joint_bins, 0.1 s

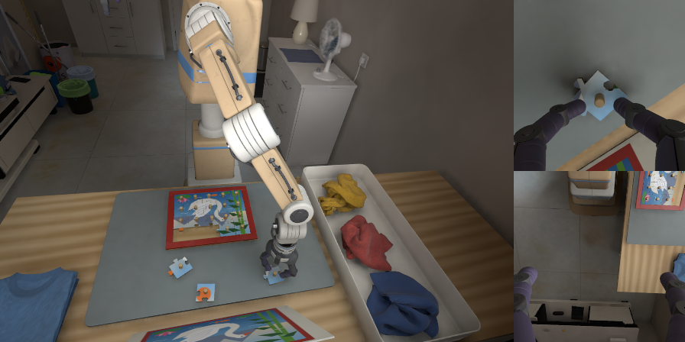R joints 164 -19 -133 72 7 83 147, 279 54 616, 0 0 -100, 0 100 0, 126, tips 0 -74 146, 0 74 147. L joints -35 74 -88 65 34 8 57, -144 625 48, 0 0 -100, -79 61 0, 29, tips 0 23 146, 0 -22 146. Torso joints 670. Base. Camera 59 970 805, -21 -71 -68, -98 19 10

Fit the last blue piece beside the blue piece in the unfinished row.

128 128 128 128 128 128 128 255 128 128 128 128 128 128 129 126 128 126 127 129 128 58 128 128 128 128 128 128 128 128 128 128
